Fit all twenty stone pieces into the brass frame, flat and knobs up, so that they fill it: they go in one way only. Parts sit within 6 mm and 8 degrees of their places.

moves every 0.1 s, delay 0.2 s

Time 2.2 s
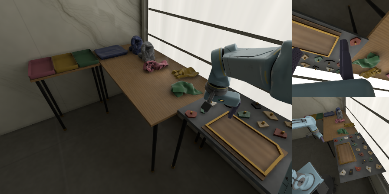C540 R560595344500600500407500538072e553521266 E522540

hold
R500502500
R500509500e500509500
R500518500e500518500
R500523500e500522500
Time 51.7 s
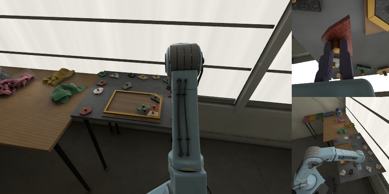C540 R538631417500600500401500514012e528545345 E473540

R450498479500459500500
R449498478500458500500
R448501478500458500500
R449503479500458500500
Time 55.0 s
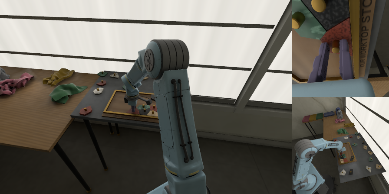C540 R484643391499600500489500401021e515539337 E473540

hold
R500495500
R500483498
R499475501500497499500
R497482515499490497500
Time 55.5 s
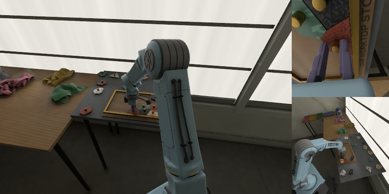C540 R484641391499600500489500401021e515539336 E473540

R493492532499483494500
R491497548500475492500
R490496557502469491500
R489497560503467490500
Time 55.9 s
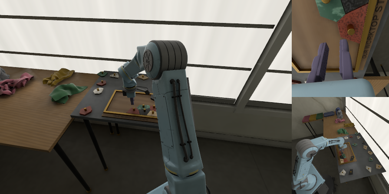C540 R482635400506600500508500400021e514540337 E473540

R487498560504466490500
R487500561505466491500
R488502562507466492500
R489503559508467494500
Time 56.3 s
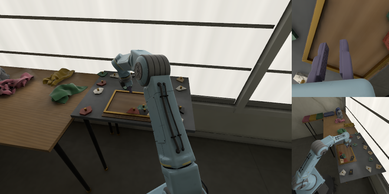C540 R477633426517598510555499417021e506555351 E473540

R489504556508469495500
R491508547507474496500
R492510535506480497500
R496506519504489498500
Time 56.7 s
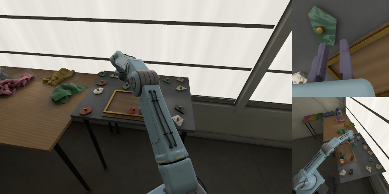C540 R472635451517594528587499450021e500575362 E473540

hold
hold
hold
R497508501500500501500
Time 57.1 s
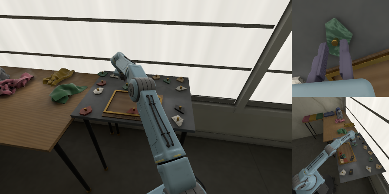C540 R471637457515593535593499463021e497586366 E473540

R496516500500500502500
R496517500
R498511500
R498507501
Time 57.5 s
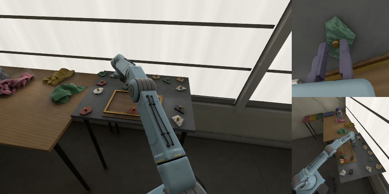C540 R470641457514593534593500463021e497587366 E473540

R499504501500500500487
hold
hold
hold
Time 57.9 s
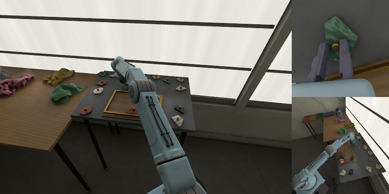C540 R469644458514593535593500463019e497589367 E473540

hold
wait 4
R500499500
R500495500
R500483500
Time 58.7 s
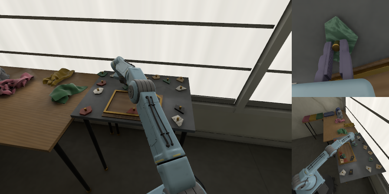C540 R469644458514593535593500463012e497589367 E473540

R501470498
R501469487500505500500
R500475474500510500500
R499484463500514500500
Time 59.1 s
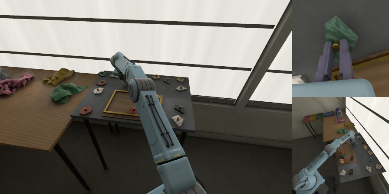C540 R469635457514593535592501462012e497586366 E473540

R500492455500517500500
R501496450500520500500
R500497448500521500500
R499499445499521500500e498468473
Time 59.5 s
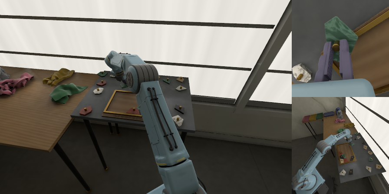C540 R469630440521593531581501442012e498566357 E473540

R498501444499521500500
R498502445500521500500
R498503444500522500500
R499503452499519500500
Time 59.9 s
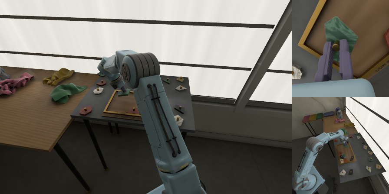C540 R469629416529593523559501419012e497551344 E473540

R499503463499514500500
R498511477499509499500
R499522489500505499500
R499522497
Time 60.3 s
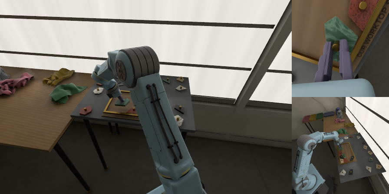C540 R469631397534593515537501407012e496543335 E473540

hold
hold
hold
hold
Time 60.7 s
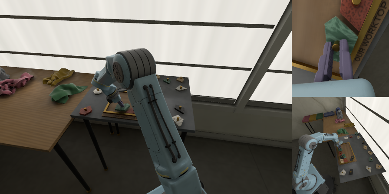C540 R468637396535593514535501406012e493545336 E473540

R501501500
R503502500500501500500
R503504500
R501505500
R500505500
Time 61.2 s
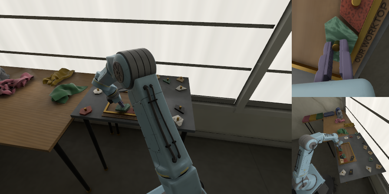C540 R469638396535593514534501406012e494545336 E473540

R500504499
R500504498
R500504498
R500503498
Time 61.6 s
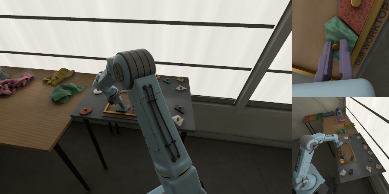C540 R469640395535593514534501406012e493546337 E473540

R500502499
hold
hold
R500501500500500500514
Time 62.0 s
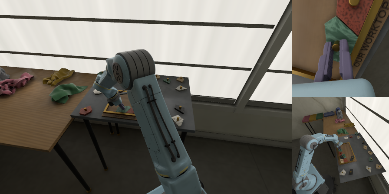C540 R469642395535593514534501406012e493546337 E473540

R500501500500500500509
hold
hold
hold
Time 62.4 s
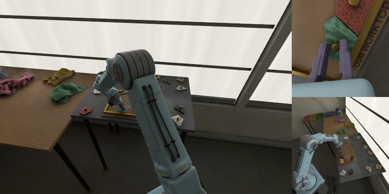C540 R469642395535593513534501406021e493546337 E473540

hold
R500498500
R501488498
R502476498500500500540
R502478510500495497540
R501490528501488494540
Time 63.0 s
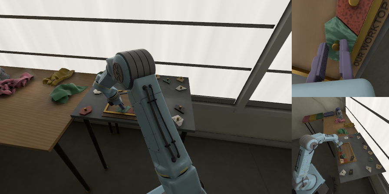C540 R470640395535593514534501406021e494545336 E473540

R500497547504482491540
R500496561507477488500
R499496568509474488500
R498497570510474489500
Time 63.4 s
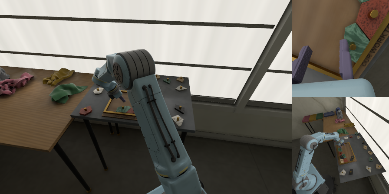C540 R470634406540589522548500413059e492547338 E473540

R498498570511474490500
R496500572512473491500
R494501573514473492500
R492502573515474493500
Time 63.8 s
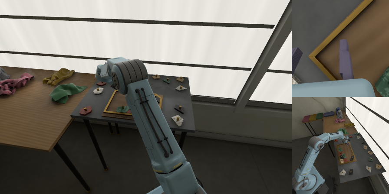C540 R469632435540577549578500437072e488559347 E473540

R491504569514475495500
R490505565513476497500
R491506556512479498500
R493510543509484499500
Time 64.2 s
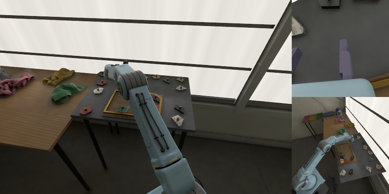C540 R466633466524562575596499470072e490577359 E473540

R495510532507488500500
R498507519505493500500
hold
hold
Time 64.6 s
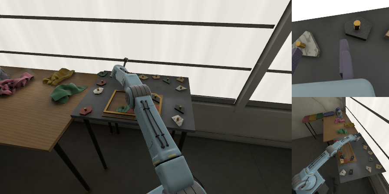C540 R463637486505551586600500495072e493599368 E473540

hold
R497507499499499500500
R495513498498499501500
R496516499
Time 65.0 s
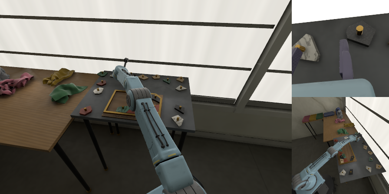C540 R463637487503549587600500497072e494601369 E473540

R499513500
R500510500
R500506499
R501504498499500500500
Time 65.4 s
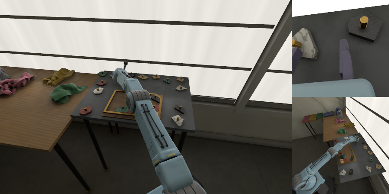C540 R461643487502550586600501498072e493605369 E473540

R502504496498499499500
R504504490495499499500
R507503484492500499500
R510504477489500499500
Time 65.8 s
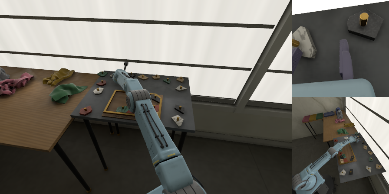C540 R462644486501551586600501498072e493603369 E473540

R513504471486500499500e520462496
R514504468485500499500
R514504468485500499500
R513504468485499500500
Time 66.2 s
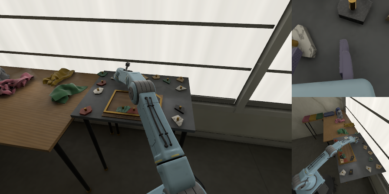C540 R465644478501562578600501498072e499588367 E473540

R514504468484499500500
R513504469484500499500
R512504469485500499500
R511504474488500499500
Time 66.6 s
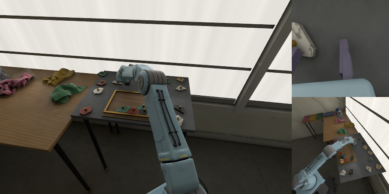C540 R471644464500578563600502498072e508576365 E473540

R509503480490500499500
R505499489
R502494496
R500484499
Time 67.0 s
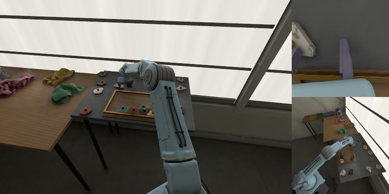C540 R475645453500587549600502497072e514569363 E473540

R498476500499500500460
R491478503499502500460
R481486505498504500460
R469494507497506500460
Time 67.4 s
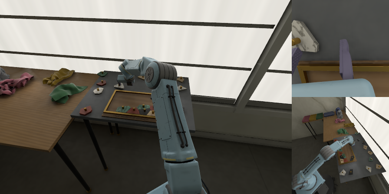C540 R476638452500588547600501498072e515567361 E473540

R465498508496508500469
R466504508496507500500
R473507506498506500500
R485505503499503500500
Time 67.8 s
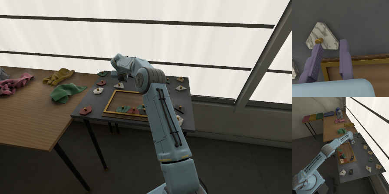C540 R464635455504590543599501489024e503575363 E473540

R493502501
hold
hold
R500509500
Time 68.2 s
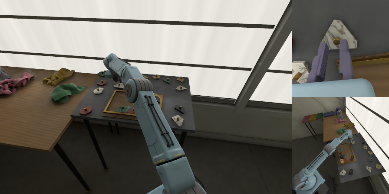C540 R456637456506592540599501484021e494586365 E473540

R500516501
R499517501500501499500
R499512501
R498507500
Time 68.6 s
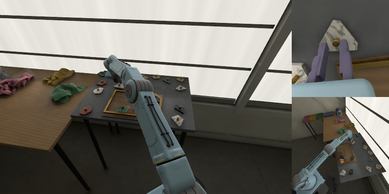C540 R456640456506591540599501484021e494588365 E473540

R499504500500499500487
R499501500
hold
hold
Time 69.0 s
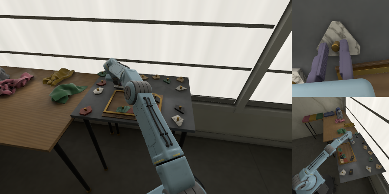C540 R456644456507591540599500484020e493590365 E473540

hold
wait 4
R500499500
R500495500
R500482500
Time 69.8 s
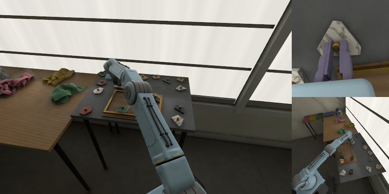C540 R456644456507591540599500484012e493590365 E473540

R501470499500502500500
R506469494500512500500
R513475488500524500500
R521485481500537500500
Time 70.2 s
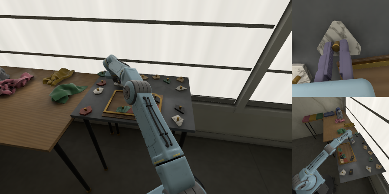C540 R456637456507591540599500483012e492588365 E473540

R527492476500546500500
R529496474500551499500
R529496474500552499500
R527496474500551500500
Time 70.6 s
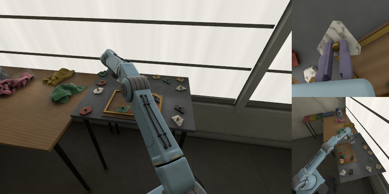C540 R464629449525592532578501437012e491581361 E473540

R527497474500551500500
R527498475499552499500
R527500476499551499500e515503508
R527501476499551500500e522493506
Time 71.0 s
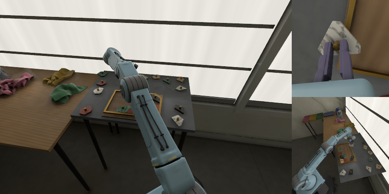C540 R476628438540592505511501401012e490581361 E473540

R527500476500551500500
R526502478500549500500
R526502479499549500500
R526503479499549500500
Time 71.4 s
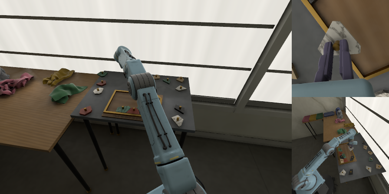C540 R488628428532592476439501421012e498578363 E473540

R526503479499549500500
R528503479500550500500
R528504480500549500500
R524504483500542500500
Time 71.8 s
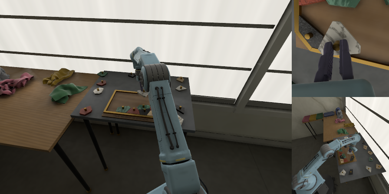C540 R499629418507591460401500483012e511567361 E473540

R519503487500534500500
R512511492500522500500
R506522496500510500500
R502520498
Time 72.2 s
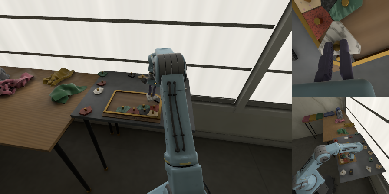C540 R509631411482591464411500545012e521555354 E473540

R501508499500501500500
hold
hold
hold
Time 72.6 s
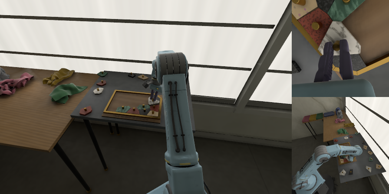C540 R511638410478591466415500553012e522555354 E473540

R500499501504500498500
R501499501509501495500
R501501500508501495500
R500503500
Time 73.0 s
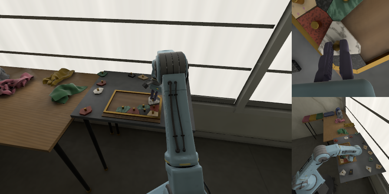C540 R511638410480593470416499554012e522554353 E473540

R500505501
R500505500
R500504500
R500504500
